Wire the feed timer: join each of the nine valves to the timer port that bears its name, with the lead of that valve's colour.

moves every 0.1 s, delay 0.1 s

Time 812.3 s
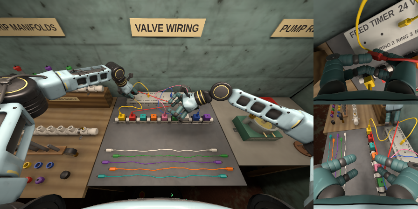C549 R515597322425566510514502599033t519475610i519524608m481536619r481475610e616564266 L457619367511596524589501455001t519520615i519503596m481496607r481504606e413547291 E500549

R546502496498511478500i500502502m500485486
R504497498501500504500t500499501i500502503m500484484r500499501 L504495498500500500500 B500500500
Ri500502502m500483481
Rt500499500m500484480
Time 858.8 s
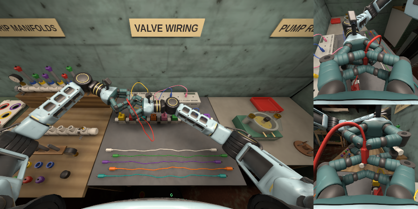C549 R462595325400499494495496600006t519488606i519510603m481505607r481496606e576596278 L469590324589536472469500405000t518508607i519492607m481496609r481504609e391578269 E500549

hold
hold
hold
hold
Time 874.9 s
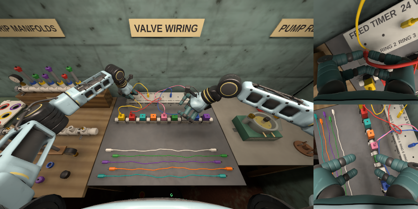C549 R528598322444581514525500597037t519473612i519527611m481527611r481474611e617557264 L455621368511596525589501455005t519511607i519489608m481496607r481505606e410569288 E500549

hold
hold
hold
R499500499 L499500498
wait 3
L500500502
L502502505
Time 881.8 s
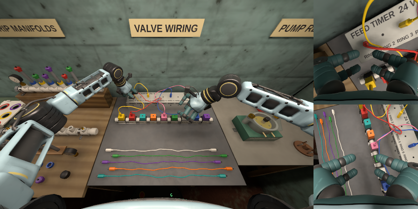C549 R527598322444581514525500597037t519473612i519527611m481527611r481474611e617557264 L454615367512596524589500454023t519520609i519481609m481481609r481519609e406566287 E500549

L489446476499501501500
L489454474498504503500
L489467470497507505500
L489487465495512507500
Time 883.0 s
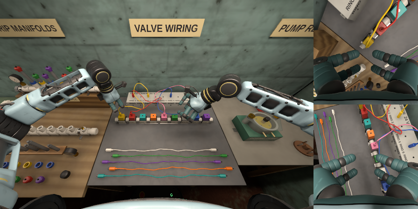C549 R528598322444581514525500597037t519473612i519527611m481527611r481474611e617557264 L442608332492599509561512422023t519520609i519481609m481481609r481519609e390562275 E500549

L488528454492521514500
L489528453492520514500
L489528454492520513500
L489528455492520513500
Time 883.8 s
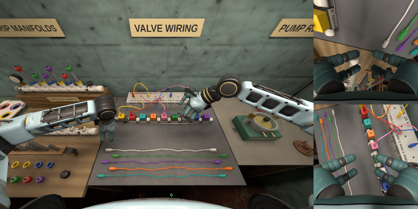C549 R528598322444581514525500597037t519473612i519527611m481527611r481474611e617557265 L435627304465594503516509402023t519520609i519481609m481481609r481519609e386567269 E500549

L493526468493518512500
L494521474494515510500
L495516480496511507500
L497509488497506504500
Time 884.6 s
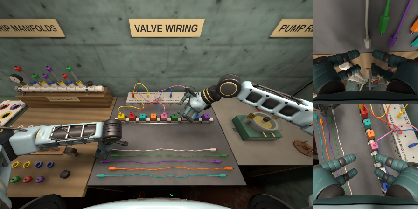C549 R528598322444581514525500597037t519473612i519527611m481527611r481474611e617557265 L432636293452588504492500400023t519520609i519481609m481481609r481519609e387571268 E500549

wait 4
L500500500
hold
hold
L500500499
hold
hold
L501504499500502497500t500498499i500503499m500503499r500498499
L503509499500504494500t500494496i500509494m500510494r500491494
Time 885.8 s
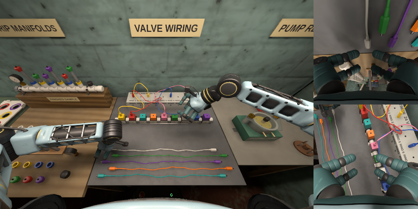C549 R528598322444581514525500597037t519473612i519527611m481527611r481474611e617557265 L432636293452588504492500400023t519520609i519481609m481481609r481519609e387571268 E500549

L505516499499506490500t500497499i500504498m500504498r500496498e493496492
L505520499499507489500t500493496i500510494m500510494r500489494
L504521500499506491500t500499501i500501501m500501501r500499501
L503520499500504494500t500501502i500497503m500496503r500503503
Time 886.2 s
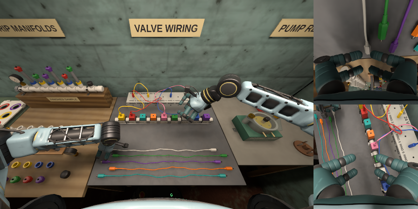C549 R528598322444581514525500597037t519473612i519527611m481527611r481474611e617557265 L433642293461592505485500401009t519514606i519489605m481489605r481511605e385571266 E500549

L501516499
L501511499
hold
Li500498502r500501501
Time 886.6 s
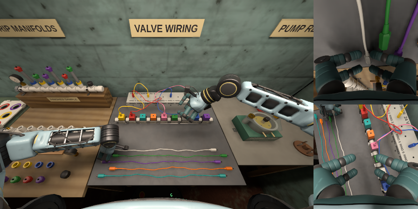C549 R528599322444581514525500597037t519473612i519527611m481527611r481474611e617557265 L434646293465593506483500401013t519515607i519485607m481484609r481515608e385572265 E500549

L500504500t500502502
Lt500502503i500498503
Li500497503
Lt500503503
Lt500497502i500503502m500505500r500495500
L500504500500500501500
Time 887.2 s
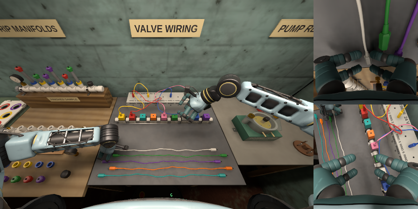C549 R528599322444581514525500597037t519473612i519527611m481527611r481474611e617557265 L434646294465594506483500401013t518515607i519485607m481484609r481516609e385571265 E500549

Lr500495500
Lt500497501i500503501m500505500r500495500
Lt500497502i500503502m500505500r500495500
Lt500497502i500503502r500495500
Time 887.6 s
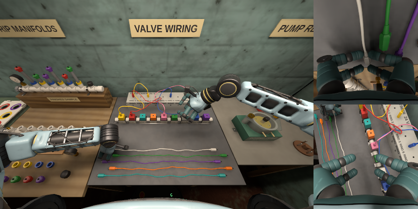C549 R527599322444581514525500597037t519473612i519527611m481527611r481474611e617557265 L434646294466594506483500402005t518511607i519489607m481490609r481510609e384571265 E500549

Lt500502502i500498502m500505500r500495500
L499504499m500505501r500495500
Lm500505500r500495499
Lm500505499r500494499
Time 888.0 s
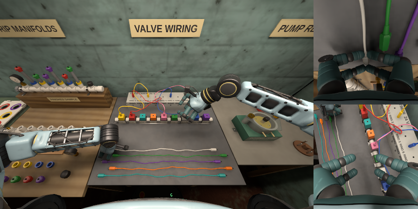C549 R527599322444581514525500597037t519473612i519527611m481527611r481474611e617557265 L434647294465594506483500401003t518510607i519490607m481494610r481506610e385572265 E500549

Lm500501499
Lt500501502i500499502m500502498r500498499
Lt500495497i500509495m500513489r500489490
Lt500488491i500518485m500522478r500480479
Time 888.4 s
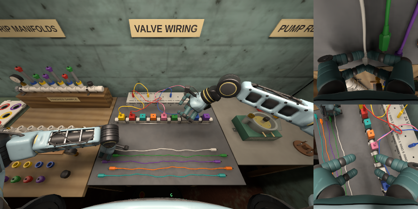C549 R527599322444581514525500597037t519473612i519527611m481527611r481474611e617557265 L434647293465593506483500401003t518509607i519490607m481494610r481505610e385572265 E500549

Lt500485485i500522476m500525468r500476469
Lt500485487i500521478m500524470r500476471
hold
Lr500477471
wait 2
R498500498500499501500t500499500i500501501r500499500 L499500499
R497500497501499503500 L499496499
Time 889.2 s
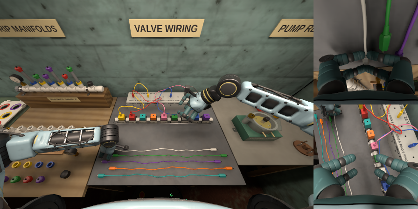C549 R527599322443581514525500597037t519473612i519527611m481527611r481474611e617557265 L434647293465594506483500402001t518509606i519492606m481495609r481505609e385572265 E500549

R496501495501498506500 L499488499500500500500
R495502494501498508500 L501479499t500486487i500520479m500523472r500477473
R494503492501497511500 L504472499500500497500t500488490i500518483m500521477r500480478
R493504490501496514500 L507469500499501494500t500489491i500516486m500519480r500481481
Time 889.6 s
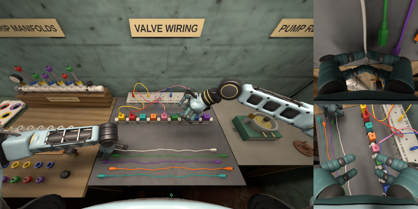C549 R526599320437576514523501597039t519473612i519527612m481527611r481473611e618558262 L434641293466594506483500402001t518509607i519492607m481496609r481505609e384570264 E500549

R492505489502495515500 L513471502497501489500t500488490i500518483m500521477r500479478
R491505489502495516500 L518475503496501484500t500486488i500520480m500523474r500478475
R490505489502495517500 L522479505495501480500t500485486i500521477m500524471r500477471
R490505489502495517500 L524483505494502478500
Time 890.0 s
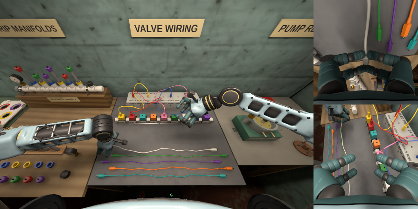C549 R523600317424564511517503599039t519473612i519527612m481527611r481473611e620561258 L440633294481598503482499402001t518509607i519492607m481496609r481505609e381566262 E500549

R490505488502495517500 L526485505494502477500t500485485m500524470
R490505488502495516500 L527486505494502476500
R490505489502496516500 L527486506494502476500
R490505489502496517500 L527486506494502476500
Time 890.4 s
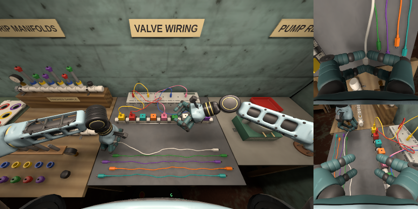C549 R519602314413549508511503599039t519473612i519527612m481527611r481473611e620564256 L449628296506600496479498402001t518509607i519492607m481496609r481505609e380564260 E500549

R490506489501495517500 L527486506494501476500
R490505489502495517500 L526486506494501476500
R490505489502495517500 L526486506495501476500
R490505489502496517500 L527486506495502476500
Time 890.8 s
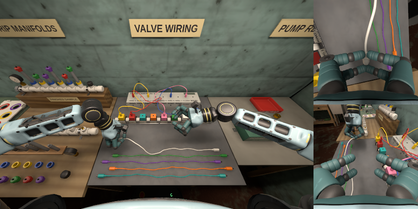C549 R516603310405531503505503600039t519473612i519527612m481527611r481473611e620570254 L458624298532594489477497403000t518509607i519492607m481496609r481505609e379564259 E500549

R489505489502496517500 L527486505495502476500e501503501
R489505489502495516500 L527486505494502476500e502504503
R488505490502495515500e489529498 L527487506494501476500e503505504
R487505490502496514500e487530497 L527487506494501475500
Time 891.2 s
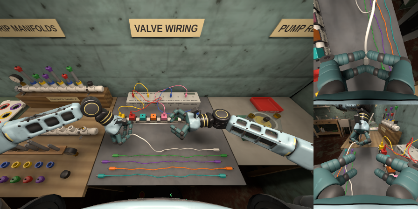C549 R512604307401514499499502600039t519473612i519527612m481527611r481473611e617577254 L467619300555582483474497404000t518509607i519492607m481496609r481505609e380565260 E500549

R486504491501497512500e485530497 L527487506494501475500
R484503493501497510500e485527498 L527487505494502476500
R482502495501498507500e484525500 L527487505494502476500
R480501497e484523501 L528488505495502476500
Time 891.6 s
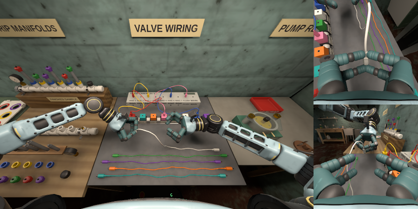C549 R507605305400502495495500600039t519473612i519527612m481527611r481473611e612586253 L477615302574563476471498404000t518509607i519492607m481496609r481505609e382569262 E500549

R480500498e486519502 L526488505495501477500
R482500498500500501500e488515502 L524489505495501479500
R486500498e490512502 L520491503496500483500
R490500499e492509501 L515493502497500487500t500486487i500520479m500523473r500477473
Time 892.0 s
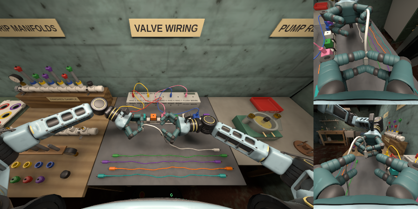C549 R501605304400500495495500600039t519473612i519527612m481527611r481473611e609591253 L485611303586543472469499405000t518509607i519492607m481496609r481505609e386574264 E500549

L509496501498500492500t500488489i500518483m500521477r500479478
Lt500489491i500516485m500519480r500481481
L502499500500500498500
L501499499
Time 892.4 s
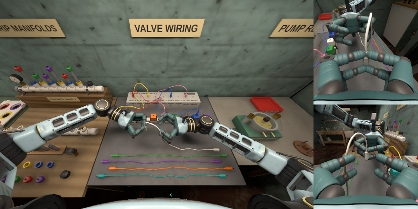C549 R500605304400500495495500600039t519473612i519527612m481527611r481473611e607593253 L487610304589536471469500405001t518509607i519492607m481496609r481505609e387577265 E500549

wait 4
L500500498
hold
hold
hold
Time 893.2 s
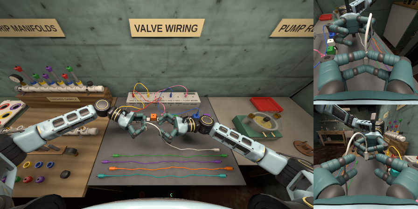C549 R500605304400500495495500600039t519473612i519527612m481527611r481473611e607593253 L487610304589536471469500405001t518509607i519492607m481496609r481505609e387577264 E500549

R494504499t500503498i500497498m500497498r500503498 L501499499
R486509498500500501500t500504498i500494497m500494497r500506497
R476516498500500502500t500513493i500480489m500481489r500519489
R468520498t500503499i500497499m500497499r500503499
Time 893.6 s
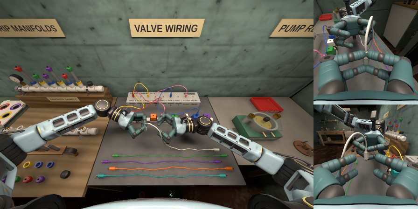C549 R496608304400499495495500600027t519478609i519521609m481520608r481479608e605595254 L487610304589536471469500405001t518509607i519492607m481496609r481505609e387577265 E500549

R466521498499500502500t500502500i500499500m500500501r500501501
R467518499t500507497i500492496m500493497r500508497
R472513499t500513491i500483488m500483488r500517488
R477508498t500510493i500485490m500485490r500515490
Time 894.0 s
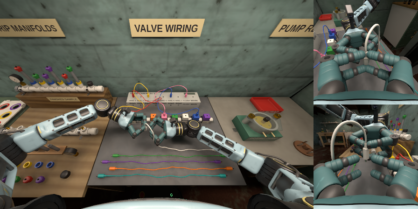C549 R486614304400497494494501600009t519486606i519511604m481511604r481489604e596602256 L488610304589536471469500405001t518509607i519492607m481496609r481505609e387577265 E500549

R484504498t500495503i500508505m500508505r500492505
R489502498
Rt500492504i500516510 Lt500488490i500517484m500520479r500480479
R502499499500500500500i500516509 L502500498
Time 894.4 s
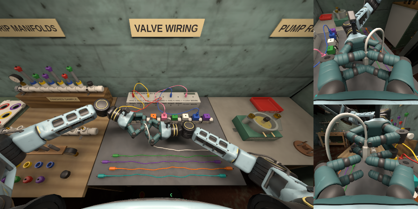C549 R481615304400497495495501600015t519482609i519513605m481517608r481484608e593603257 L487610304589536471469500405000t518509607i519492607m481496609r481505609e387577264 E500549

Rt500499500i500511506
Ri500509505
Ri500505503
Ri500503502
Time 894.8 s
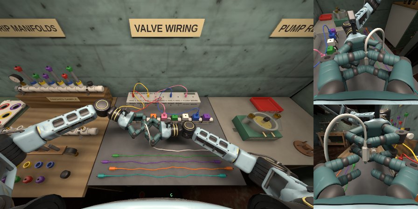C549 R483615304400497495495501600026t519481609i519523611m481519609r481481609e594603257 L487610304589536471469500405000t518509607i519492607m481496609r481505609e387577264 E500549

R499499499i500501501 Lt500489491i500516486m500519481r500481481
R498499499i500500501
R497500499499500499500i500499500
R497500498i500498500 L501499499t500487489i500518483m500521477r500479478
R497500498499500499500i500498500 Lt500486487i500520480m500523474r500478474
Ri500498500 Lt500485485i500521477m500524471r500476471
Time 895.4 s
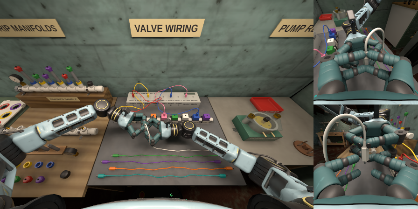C549 R482615304400498495495501600025t519481609i519522610m481519609r481481609e594603257 L487610304589536471469500405000t518509607i519492607m481496609r481505609e387576264 E500549

Ri500497501
hold
Ri500498501
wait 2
R497500498500499501500
R496500497500499502500
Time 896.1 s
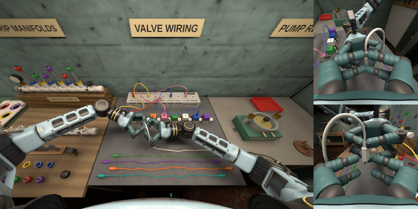C549 R482615304400498495495502600022t519481609i519519609m481519609r481481609e594603257 L487610304589536471469500405000t518509607i519492607m481496609r481505609e387576264 E500549

R495500497500499503500
R495500496500499503500
hold
Ri500501503
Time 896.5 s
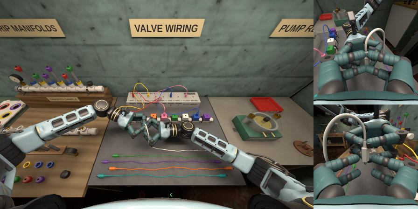C549 R481615304400495495494502600021t519481609i519518608m481519609r481481609e592604256 L487610304589536472469500405000t518509607i519492607m481496609r481505609e386576264 E500549

hold
Ri500502504
hold
Ri500503504
Rt500505500i500497502m500495500r500505500
hold
R497500498t500505500i500496501m500495500r500505500
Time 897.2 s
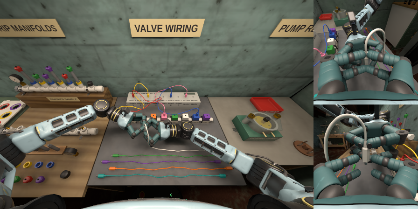C549 R481615304400494495494502600017t519483609i519516607m481517609r481483609e592604256 L487610304589536472470500405000t518509607i519492607m481496609r481505609e387576264 E500549

Rt500505500i500497502m500495500r500505500
Rt500505500i500502502m500495500r500505500
Rt500499500m500495500r500505500
Rt500499500m500495500r500505500
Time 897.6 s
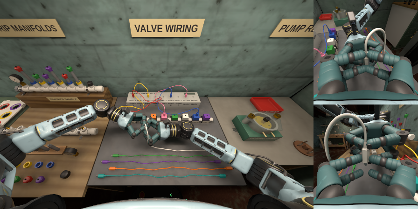C549 R481615303400494494494502600010t519488609i519514607m481511609r481489609e592604257 L487610304589536471469500405000t518509607i519492607m481496609r481505609e387576264 E500549

Rm500495500r500505500
R498501498500500500500m500495500r500505500
Rm500495500r500505500
Rm500495500r500505500
